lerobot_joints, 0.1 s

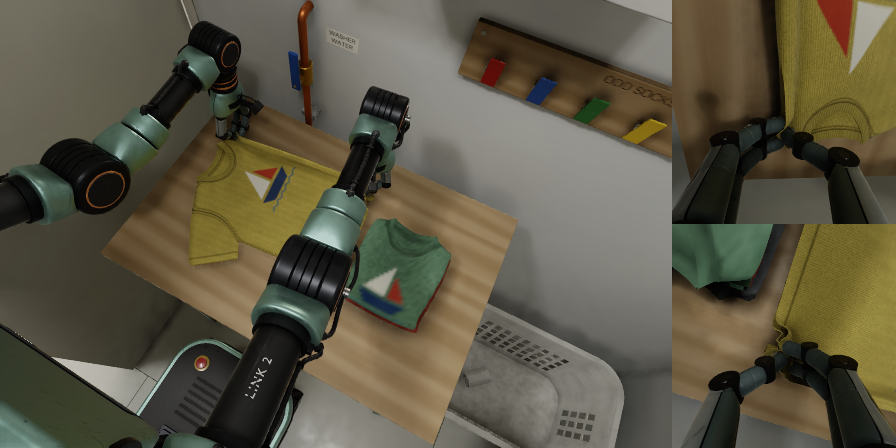R joints 59 -8 33 -3 -99 -111, 647 -153 836, -12 0 -99, -46 88 6, 0, tips 0 -4 141, 12 6 144, -12 8 145. L joints 52 -6 46 -3 -104 7, 635 179 833, -10 0 -100, -99 -4 10, 0, tips 0 5 142, 12 -7 144, -12 -6 144. Torso joints 677. Base. Camera 242 -287 1608, 36 18 -91, 48 -88 2
{"right_j1.pos": 59.2, "right_j2.pos": -8.0, "right_j3.pos": 32.7, "right_j4.pos": -3.2, "right_j5.pos": -98.9, "right_j6.pos": -111.0, "right_grip.pos": 0, "right_thumb_x.pos": 0.0, "right_thumb_y.pos": -4.4, "right_thumb_z.pos": 141.5, "right_index_x.pos": 11.5, "right_index_y.pos": 6.4, "right_index_z.pos": 144.1, "right_middle_x.pos": -11.5, "right_middle_y.pos": 8.1, "right_middle_z.pos": 144.7, "left_j1.pos": 51.9, "left_j2.pos": -6.0, "left_j3.pos": 46.3, "left_j4.pos": -3.2, "left_j5.pos": -103.7, "left_j6.pos": 6.6, "left_grip.pos": 0, "left_thumb_x.pos": 0.0, "left_thumb_y.pos": 4.8, "left_thumb_z.pos": 141.7, "left_index_x.pos": 11.5, "left_index_y.pos": -7.0, "left_index_z.pos": 144.1, "left_middle_x.pos": -11.5, "left_middle_y.pos": -6.5, "left_middle_z.pos": 144.3, "t1.pos": 677.0, "forward.pos": 0.0, "left.pos": 0.0, "turn_left.pos": 0.0}

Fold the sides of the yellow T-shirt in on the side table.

{"right_j1.pos": 59.1, "right_j2.pos": -8.0, "right_j3.pos": 32.7, "right_j4.pos": -3.2, "right_j5.pos": -98.9, "right_j6.pos": -110.9, "right_grip.pos": 0, "right_thumb_x.pos": 0.0, "right_thumb_y.pos": 14.2, "right_thumb_z.pos": 129.4, "right_index_x.pos": 11.5, "right_index_y.pos": -9.6, "right_index_z.pos": 136.1, "right_middle_x.pos": -11.5, "right_middle_y.pos": -10.6, "right_middle_z.pos": 135.2, "left_j1.pos": 52.5, "left_j2.pos": -5.8, "left_j3.pos": 44.4, "left_j4.pos": -2.9, "left_j5.pos": -102.0, "left_j6.pos": 6.5, "left_grip.pos": 0, "left_thumb_x.pos": 0.0, "left_thumb_y.pos": -14.6, "left_thumb_z.pos": 129.8, "left_index_x.pos": 11.5, "left_index_y.pos": 9.9, "left_index_z.pos": 135.6, "left_middle_x.pos": -11.5, "left_middle_y.pos": 10.5, "left_middle_z.pos": 135.3, "t1.pos": 677.0, "forward.pos": -0.1, "left.pos": -0.1, "turn_left.pos": 0.0}
